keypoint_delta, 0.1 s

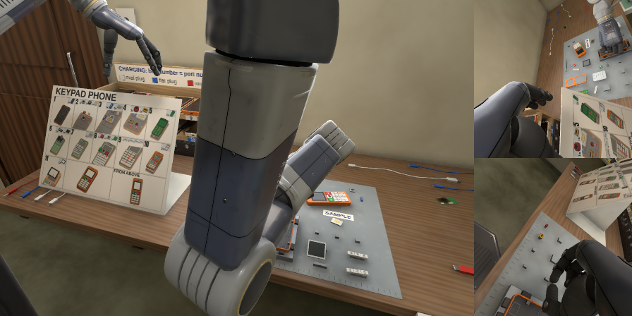R 54 425 455, 0 100 0, -95 0 32, 0, tips 18 37 106, 19 54 108, 6 45 65, -10 41 58, -21 41 52. L -254 142 675, 0 100 0, -99 0 -14, 96, tips 15 12 123, 21 -106 124, 4 -106 125, -13 -107 122, -28 -104 102. Base. Camera 1294, 0 49 87, 100 -1 0

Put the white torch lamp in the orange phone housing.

R537497526499501500499501501t500503499i500497498m500500500r500500500l500500500 L501500500499500501499500501 B500500500
